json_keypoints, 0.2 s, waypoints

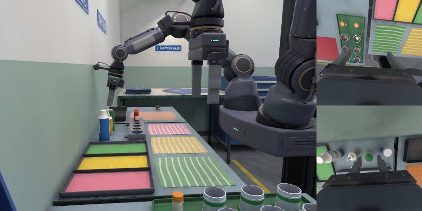R 643 -239 131, 21 0 -98, 0 -100 0, 45. L 386 339 233, 0 0 -100, 0 -100 0, 110. Base. Camera 539 829 291, -11 -98 -16, -99 11 0
{"right": {"points": [617.9, -239.6, 248.6, 642.9, -206.8, 131.3, 643.0, -271.8, 131.1]}, "left": {"points": [386.7, 338.8, 353.2, 386.5, 273.9, 233.2, 386.5, 403.9, 233.2]}, "base": [0.0, 0.0, 0.000]}

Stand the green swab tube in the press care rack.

{"right": {"points": [617.8, -239.3, 246.8, 643.0, -206.5, 129.5, 642.9, -271.6, 129.3]}, "left": {"points": [386.7, 338.9, 353.1, 386.5, 274.0, 233.1, 386.5, 404.0, 233.2]}, "base": [0.1, 0.1, 0.000]}
